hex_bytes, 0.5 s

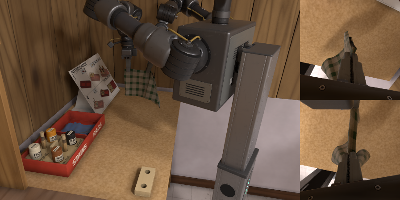R 2 385 1194, -28 96 -7, -23 0 97, 2. L -99 384 1196, 1 100 10, 6 -10 99, 2. Base. Camera 683, 1 42 91, 100 -3 0

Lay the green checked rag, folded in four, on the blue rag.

7FE8077EC7FD809804C59800800800800800800FFF800800800
